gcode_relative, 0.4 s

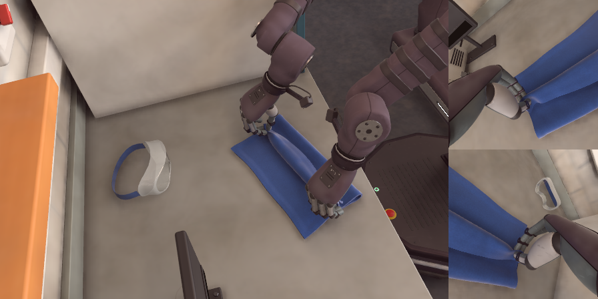R 679 73 39, -12 -24 -96, 98 15 -15, 0, tips 18 33 140, 23 47 142, 9 46 142, -13 43 136, -27 45 121. L 592 330 37, -24 -7 -97, -93 -28 25, 0, tips 18 -41 137, 16 -56 141, 3 -48 139, -12 -46 136, -27 -48 121. Camera 821 816 865, -2 -65 -76, -97 20 -14

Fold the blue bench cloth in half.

T1 G91 G1 X12.5 Y4.5 Z-4.9
T2 G91 G1 X13.0 Y5.1 Z-4.9
